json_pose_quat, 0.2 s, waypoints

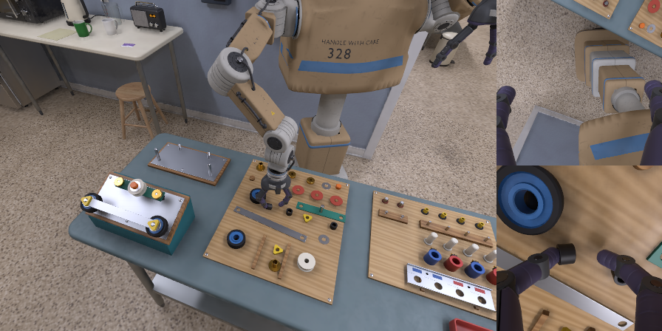R 380 -301 912, 0 0 -100, 0 100 0, 36, tips 0 -27 146, 0 26 146. L 282 201 1341, 0 0 -100, 0 -100 0, 126, tips 0 75 146, 0 -74 147. Base. Camera 915 -449 1653, -70 8 -71, 11 99 0
{"right": {"position": [0.380, -0.301, 0.912], "rotation": [0.002, 0.000, 1.000, -0.001], "gripper": 0.036, "thumb": [0.000, -0.027, 0.146], "index": [0.000, 0.026, 0.146]}, "left": {"position": [0.282, 0.201, 1.341], "rotation": [0.000, 1.000, 0.001, -0.001], "gripper": 0.126, "thumb": [0.000, 0.075, 0.146], "index": [0.000, -0.074, 0.147]}, "base": [0.000, 0.000, 0.000]}

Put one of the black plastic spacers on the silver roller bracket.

{"right": {"position": [0.380, -0.298, 0.914]}}
